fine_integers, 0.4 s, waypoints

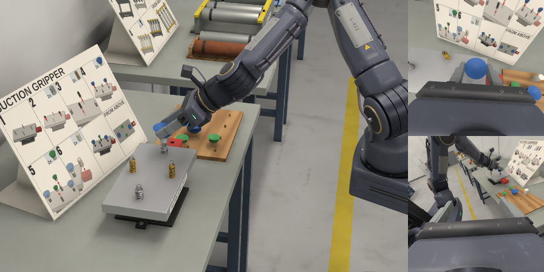R 394 -135 320, -13 95 -27, 98 8 -20, 110. L 541 431 157, 70 33 -63, 43 -90 1, 50. Camera -351 1575 951, 49 -72 -49, -82 -57 1
39374,-13499,32044,-14106,-13160,-8452,11000,54119,43132,15729,-26166,-5990,-12381,4992

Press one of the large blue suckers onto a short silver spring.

39382,-13509,32042,-14105,-13169,-8458,11000,54151,43148,14694,-26170,-5976,-12386,3363
